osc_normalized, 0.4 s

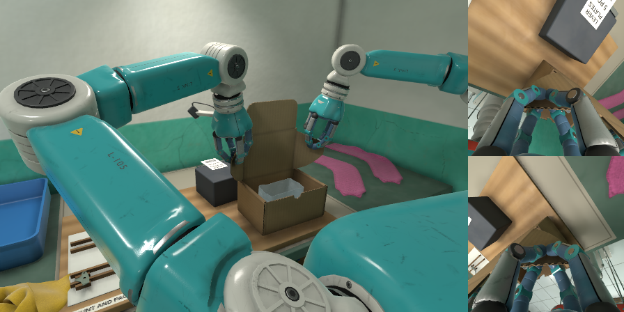R 538 -56 176, 13 24 -96, -95 -26 -19, 1, tips 0 -7 121, 8 0 122, 0 7 122, -6 0 122. L 497 164 178, 21 -18 -96, 98 9 19, 1, tips 0 7 121, 8 0 123, 0 -7 122, -7 0 123. Base. Camera -68 334 415, 89 -26 -37, -28 -96 0

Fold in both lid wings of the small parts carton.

[-0.078, 0.081, -0.003, 0.006, -0.004, -0.596, 1.00, 0.000, 0.000, 0.000, 0.000, 0.000, 0.000, 0.000, 0.000, 0.000, 0.000, 0.000, 0.000, -0.051, -0.114, -0.006, -0.010, -0.003, 0.591, 1.00, 0.000, 0.000, 0.000, 0.000, 0.000, 0.000, 0.000, 0.000, 0.000, 0.000, 0.000, 0.000, 0.000, 0.000, 0.000]
